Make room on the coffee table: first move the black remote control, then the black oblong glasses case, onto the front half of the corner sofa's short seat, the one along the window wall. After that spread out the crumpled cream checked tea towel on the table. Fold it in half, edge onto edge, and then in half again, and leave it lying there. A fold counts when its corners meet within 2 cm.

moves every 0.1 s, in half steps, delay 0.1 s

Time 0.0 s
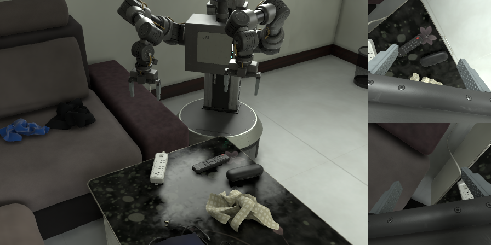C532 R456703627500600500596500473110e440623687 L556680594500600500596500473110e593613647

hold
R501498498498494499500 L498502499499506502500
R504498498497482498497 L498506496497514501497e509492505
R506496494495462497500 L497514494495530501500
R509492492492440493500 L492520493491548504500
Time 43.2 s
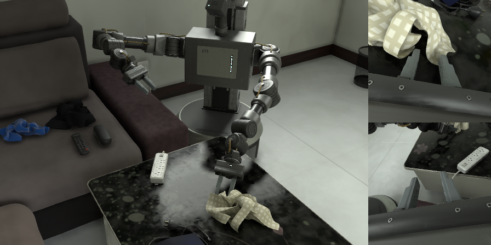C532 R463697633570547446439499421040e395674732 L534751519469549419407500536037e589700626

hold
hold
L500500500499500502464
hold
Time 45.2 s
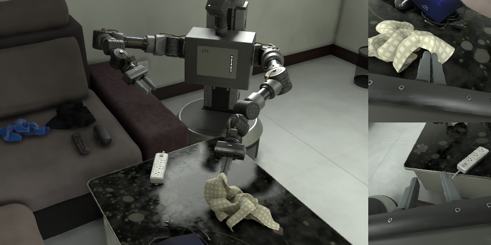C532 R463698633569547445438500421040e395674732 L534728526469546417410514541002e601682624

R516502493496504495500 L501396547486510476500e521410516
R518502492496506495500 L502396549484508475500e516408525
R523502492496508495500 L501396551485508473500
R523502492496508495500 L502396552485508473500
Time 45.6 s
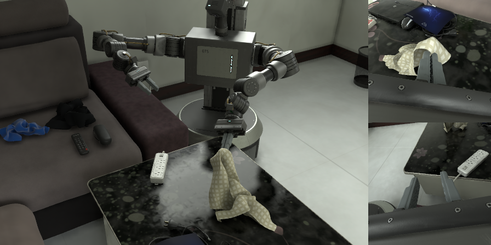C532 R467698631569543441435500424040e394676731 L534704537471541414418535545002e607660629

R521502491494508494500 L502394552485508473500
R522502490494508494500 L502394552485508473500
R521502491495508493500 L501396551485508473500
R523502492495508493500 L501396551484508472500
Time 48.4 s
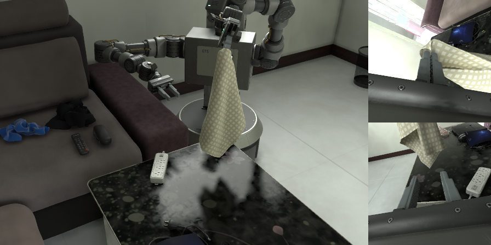C532 R488700621558521421419501441040e398684716 L536628574482526405474592530002e603613666

hold
hold
hold
hold
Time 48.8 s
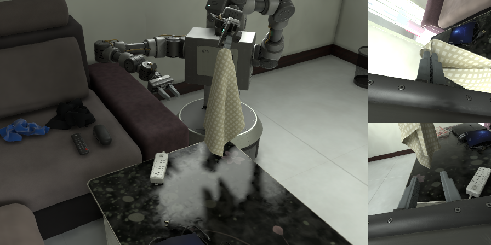C532 R488700621558521421419501441040e398684716 L536628574482526405474592530002e603613666

hold
hold
hold
hold
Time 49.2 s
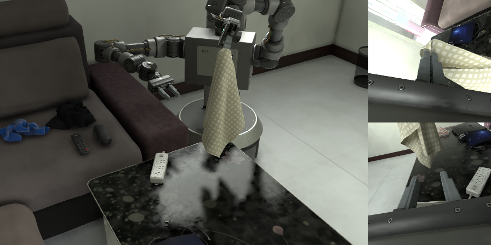C532 R488700621558521421419501441040e398684716 L536628574482526405474592530002e603613666

hold
hold
hold
hold
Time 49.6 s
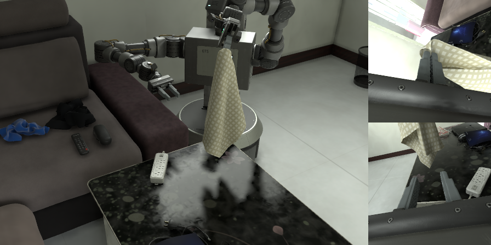C532 R488700621558521421419501441040e398684716 L536628574482526405474592530002e603613666

hold
hold
hold
hold
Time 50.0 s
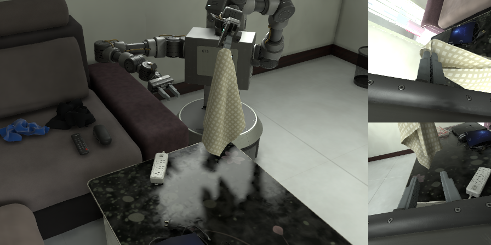C532 R488700621558521421419501441040e398684716 L536628574482526405474592530002e603613666

hold
hold
hold
hold
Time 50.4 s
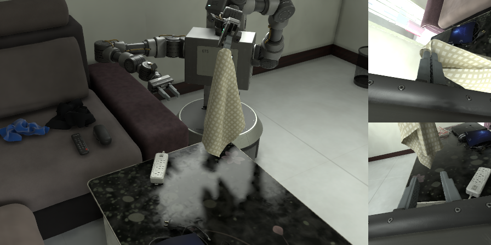C532 R488700621558521421419501441040e398684716 L536628574482526405474592530002e603613666

hold
hold
hold
hold
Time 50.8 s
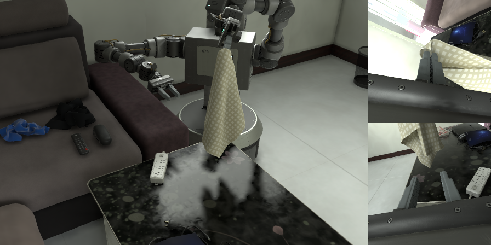C532 R488700621558521421419501441040e398684716 L536628574482526405474592530002e603613666

hold
hold
hold
hold
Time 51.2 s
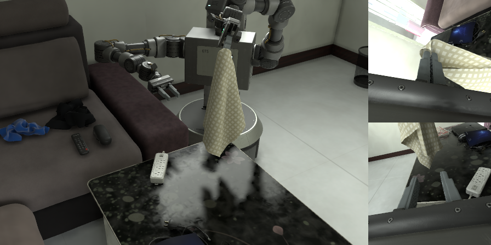C532 R488700621558521421419501441040e398684716 L536628574482526405474592530002e603613666

hold
hold
hold
hold
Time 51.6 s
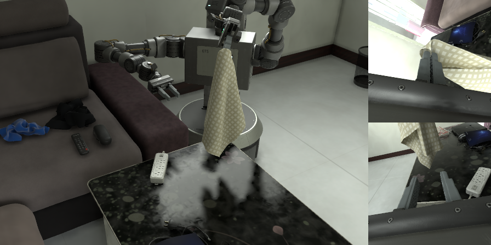C532 R488700621558521421419501441040e398684716 L536628574482526405474592530002e603613666

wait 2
L502500501501500505500
R500500500 L501500503505502512500
R499500497500498500500 L501500503510502522500
R498500496498494499500 L500500504517502531500e522504494
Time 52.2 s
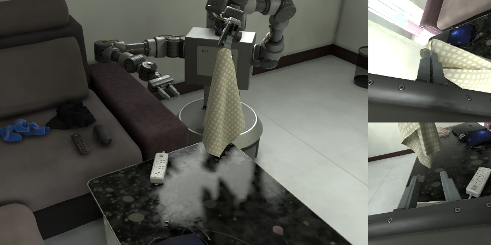C532 R488700621558521421420501441040e398684716 L536628575479528406467588534002e605614665

R498500496498494499500e498500503 L499502506522502542500
R498500496498492499500e498500503 L498500508526504552500
R499500495498492499500e500504500 L500500507529504558500
R497504494499492497500e500506500 L500500507530504561500
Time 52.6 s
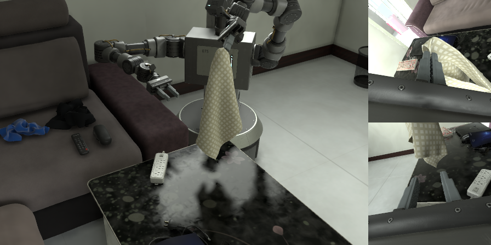C532 R487700620562520424423501436040e398684716 L536628576467534412441565548002e613616661

R496502495499492497500 L497500510530504561500
R498500496498490499500 L497500510532504560500
R499500495498490499500 L498498508536502558500
R497500494498490499500 L499498509539502557500
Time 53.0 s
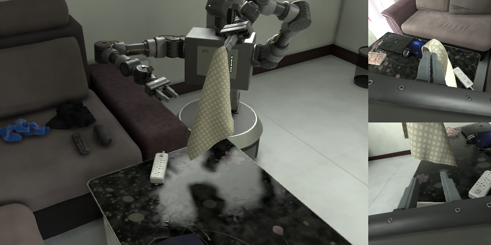C532 R487701619567518428427501432040e398685716 L535628578450536421423523559002e623623655

R497502494499492497500 L499498509541502553500
R499502495499492497500 L499500509542502552500
R499502495498492499500 L498500508547500550500
R496500495498490499500 L498500508549500547500
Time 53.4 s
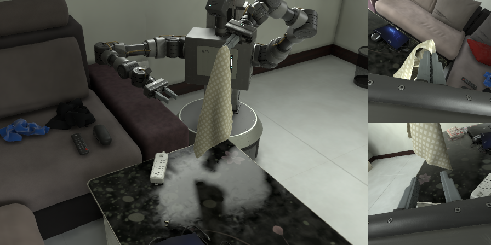C532 R486701618572517432431501427040e398686716 L535628579436537433423475559002e629629650

R496500495498490499500 L498498508550500545500
R496502495498492499500 L499498509552500541500
R497502494498492499500 L499498509554502538500e506520485
R497502494499492497500 L497498510555502536500
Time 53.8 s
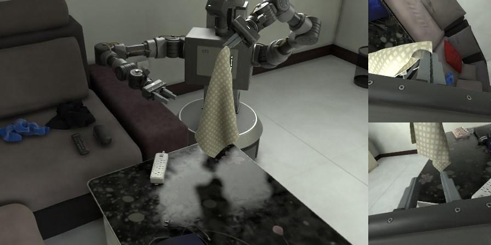C532 R486701617576516436436501424040e399687715 L535628581426538445435438545002e631634646

R497502494499490497500 L497498510558500536500
R497502494498490499500 L498500508560498532500
R498500496498490499500 L499500509562498529500
R498500496498492499500 L498498511562498524500
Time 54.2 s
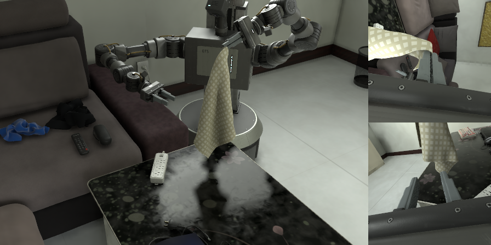C532 R485702616580514442442501419040e399688713 L534627583416539463456411507002e630638642

R497502494498492499500 L497498510564498521500
R497502494498492499500 L497498510566498517500
R496502495499492497500 L498500508565500514500
R496502495499490497500 L499500509566500513500
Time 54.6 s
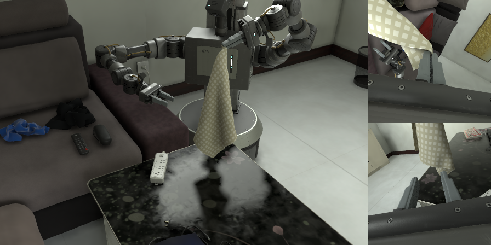C532 R484702615584513447446501416040e400689712 L534627585411541481468412465002e622638641

R497502494498490499500 L497500510567500508500e438472515
R499500495498492499500 L497498510568500507500e433470520
R498500496498492499500 L498494511564500505500
R496502495498492499500 L499494509562500505500
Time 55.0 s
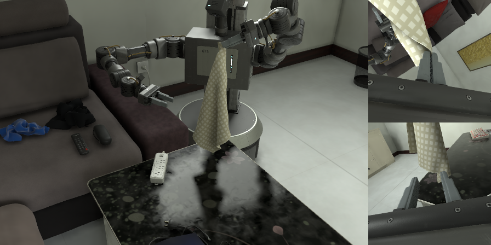C532 R483702614587511452452500412040e401690709 L533627587408540500472436428002e609632645

R499502495500492500500 L498498508554500506500
R499500495500494500500 L499498506545500505500
L500498504530500504500
R498500499500498500500 L501498503520500502500
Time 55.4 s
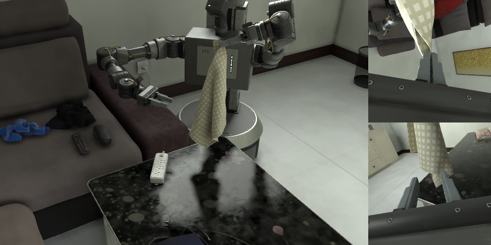C532 R483702612589511456456500410040e402690707 L533626588407536512474462411002e603634644

L499500502
hold
hold
hold
